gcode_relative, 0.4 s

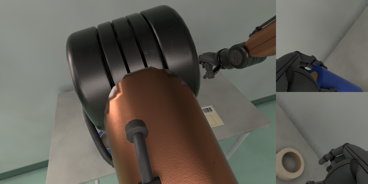R 639 -128 167, 21 0 -98, 98 8 21, 25, tips 13 13 105, 13 65 105, 5 37 62, -9 34 56. L 686 153 146, 12 -1 -99, -99 8 -12, 39, tips 13 -14 104, 18 -63 105, 4 -67 106, -10 -64 102. Camera 206 206 599, 69 -10 -72, -25 -96 -10

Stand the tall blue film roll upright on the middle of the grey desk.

T1 G91 G1 X32.2 Y16.7 Z-80.5 A1.6 B-7.4 C2.8 S17.5
T1 M100 (thumb) 0.0 0.2 -0.4
T1 M100 (index) 0.0 -0.8 -0.3
T1 M100 (middle) 0.5 0.4 -0.3
T1 M100 (ring) 0.2 0.1 1.3
T2 G91 G1 X-13.7 Y-55.2 Z-19.3 A0.1 B0.1 C-4.3 S24.5
